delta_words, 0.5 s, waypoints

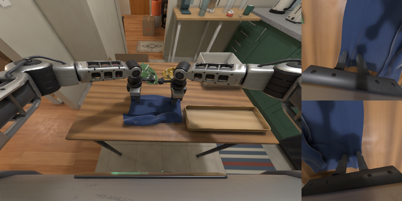R 130 476 343, 0 100 0, 1 0 100, 29. L -75 476 357, 0 100 0, -2 0 -100, 29. Base. Head 0 54. Camera 1339, 0 81 58, 100 0 0

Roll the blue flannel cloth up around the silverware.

R right 1 down 4 tipaway 0 close 9 L left 1 down 5 tipaway 0 close 10
